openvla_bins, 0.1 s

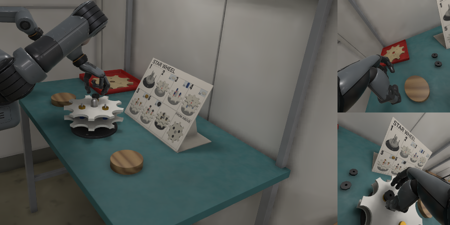R -317 -95 1425, -8 91 40, 99 4 13, 44, tips 17 17 124, 26 77 125, 6 77 124, -13 40 67. L -555 -248 1574, 3 94 35, -53 31 -79, 21, tips 17 -21 107, 26 -72 109, 6 -44 75, -13 -41 66. Base. Camera 1539, 9 -91 -41

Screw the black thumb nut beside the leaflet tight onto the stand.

128 129 128 132 87 111 116 128 128 128 128 128 128 128 128 128 128 128 128 128 128 128 128 128 128 56 128 128 128 128 128 128 128 128 128 128 128 128 128 128 128
